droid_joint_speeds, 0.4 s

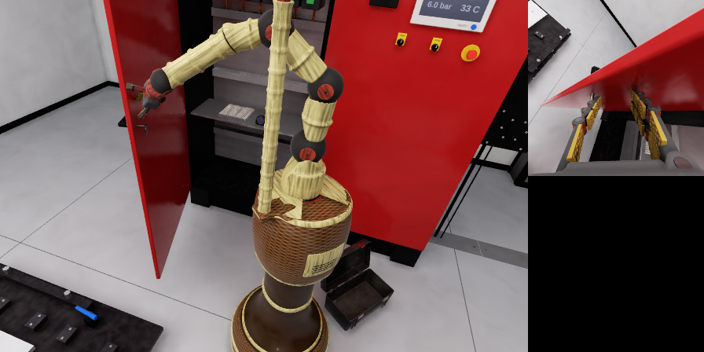R joints -56 -5 44 86 109 -32 31, 534 487 1251, 75 21 -62, 66 -26 71, 60. Torso joints 322. Camera -766 622 1817, 71 -40 -58, -44 -89 7

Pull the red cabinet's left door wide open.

[-0.02, 0.57, -0.16, -0.54, -0.06, 0.03, -0.05, 0.54, 0.000]
